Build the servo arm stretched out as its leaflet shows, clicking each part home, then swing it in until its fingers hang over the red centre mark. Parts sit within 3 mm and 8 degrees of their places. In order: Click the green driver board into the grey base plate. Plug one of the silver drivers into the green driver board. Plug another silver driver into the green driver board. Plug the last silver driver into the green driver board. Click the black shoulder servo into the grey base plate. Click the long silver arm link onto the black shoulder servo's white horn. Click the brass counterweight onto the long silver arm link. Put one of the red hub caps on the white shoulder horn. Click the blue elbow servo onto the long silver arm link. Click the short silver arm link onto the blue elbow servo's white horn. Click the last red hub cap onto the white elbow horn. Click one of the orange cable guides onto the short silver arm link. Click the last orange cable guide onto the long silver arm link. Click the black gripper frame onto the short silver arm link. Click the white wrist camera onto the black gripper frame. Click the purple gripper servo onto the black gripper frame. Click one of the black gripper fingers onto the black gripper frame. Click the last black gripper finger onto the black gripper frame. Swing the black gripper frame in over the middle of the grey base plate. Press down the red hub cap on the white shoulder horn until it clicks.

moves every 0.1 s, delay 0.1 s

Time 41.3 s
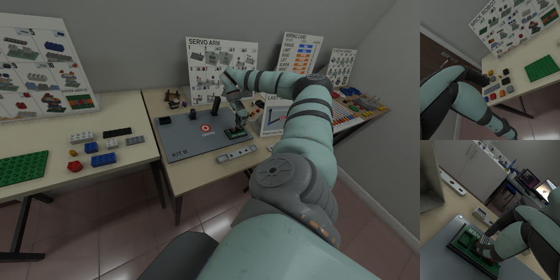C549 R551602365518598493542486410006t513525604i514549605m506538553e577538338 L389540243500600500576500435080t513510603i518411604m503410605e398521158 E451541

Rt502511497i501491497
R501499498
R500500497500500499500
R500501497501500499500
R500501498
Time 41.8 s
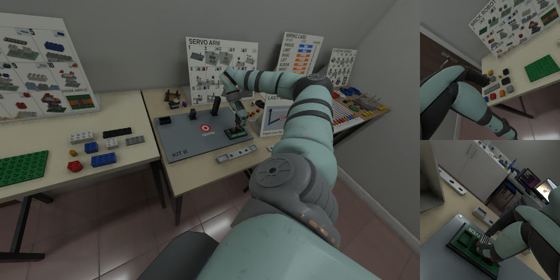C549 R551602365518598493542486410006t513525604i513549605m506538553e577538338 L389540243500600500576500435080t513510603i518411604m503410605e398521158 E451541

R500500499
R501500500
R502499501
R501500499503501499500
R500500497507501498500
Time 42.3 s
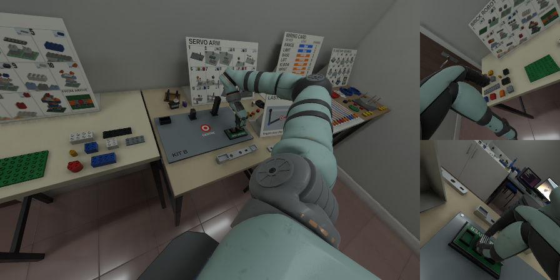C549 R551603365518598494542487410006t513526604i513549605m506538553e577539338 L389540243500600500576500435080t513510603i518411604m503410605e398521158 E451541

R499500496509500497500
R498500495509500497500
R499500496507501498500
R500499497504501498500
R500499498502500499500
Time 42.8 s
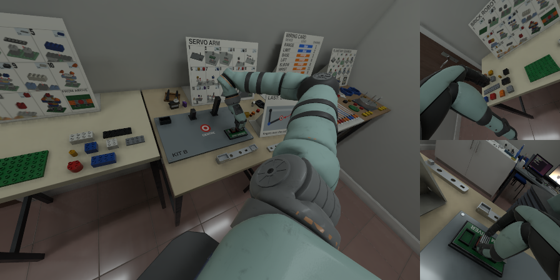C549 R551604364523597508540498408006t513526604i513549605m506538553e579537337 L389540243500600500576500435080t513510603i518411604m503410605e398521158 E451541

hold
hold
R501501498499498500500
R501503499498496500500
R500503499
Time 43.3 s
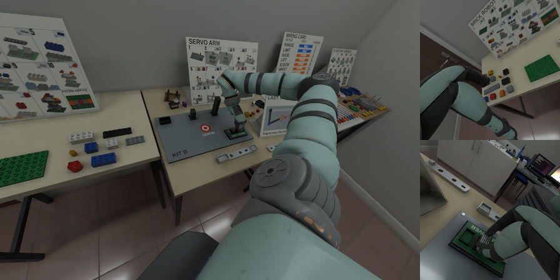C549 R551604364523597509542498409006t514526604i513549605m506538553e579537337 L389540243500600500576500435080t513510603i518411604m503410605e398521158 E451541

hold
R501503499
R501502499
R501500499
R501499499
R501498499
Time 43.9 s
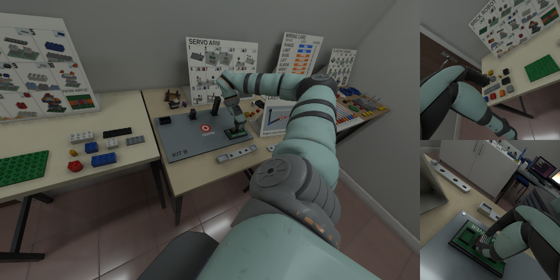C549 R551604364523597509544498410006t514525604i513549605m506538553e579537337 L388540243500600500576500435080t513510603i518411604m503410605e398521158 E451541

R501496499
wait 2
Rt500508498i501493498
Rt500503499i500497499
Rt500499500i500501500
Rt500499500i500501500
Rt501498500i500502500
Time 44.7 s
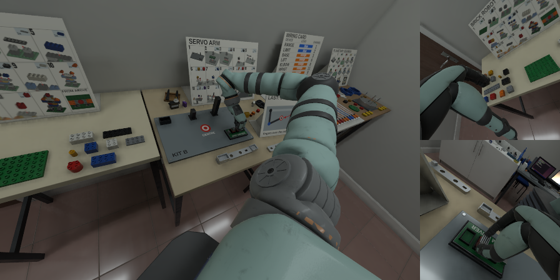C549 R551604364523597508544497410008t513524604i513551606m506538553e579537337 L389540243500600500576500435080t513510603i518411604m503410605e398521157 E451541

Rt501498500i500502500
Rt500494500i500507500m500500501
Rt499496500m500501503
Rt499498500m500499506
Rm500500505
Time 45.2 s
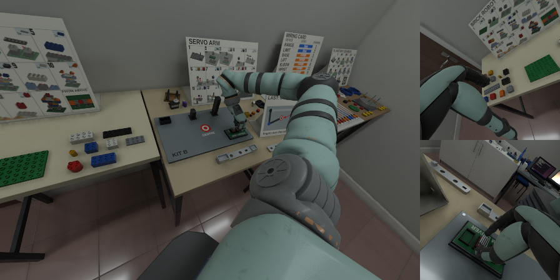C549 R551604364523597508544497410016t513519604i513557606m506538555e579537337 L389540243500600500576500435080t513510603i518411604m503410605e398521158 E451541

R501497498500499500500i500501500m499500504
R507487499499497501500m499499504
R515475500498494502500m500500502
R529468501495487505500m500500501
R541467503491480508500m500500501
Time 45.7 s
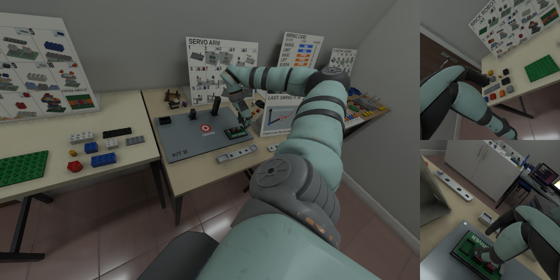C549 R556597364520598507551496414016t513519604i513559606m505537561e581532334 L389540243500600500576500435080t513510603i518411604m503410605e398521157 E451541

R547470503488477510500
R546476504487476511500
R546482505488475512500e507480482
R546486505489475512500e507485483
R548491504491474512500
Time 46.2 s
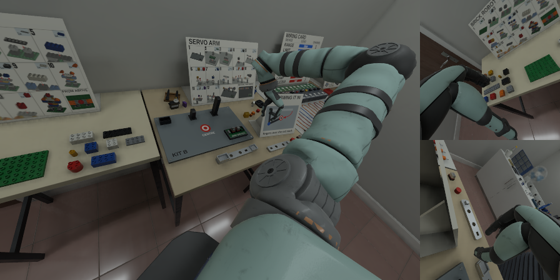C549 R580584368499599489584495446016t513519604i513559606m505537562e587515323 L388540243500600500576500435080t513510603i518411604m503410605e398521158 E451541

R550495504495473511500
R550499503500472509500
R551504503505471506500
R550510503509471502500
R548514503511472499500e517500475
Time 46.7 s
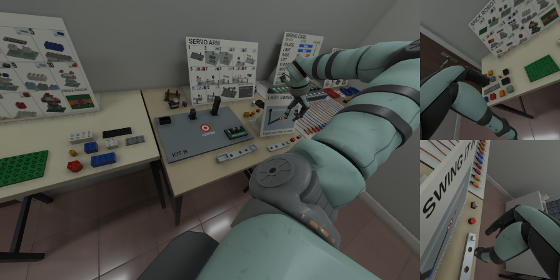C549 R607584370491598482600509496016t513519604i513559606m505537562e592508312 L389540243500600500576500435080t513510603i518411604m503410605e398521158 E451541

R547519503513472497500
R546525502513473495500
R541527501510477495500
R534527502507481496500
R525522502505486497500
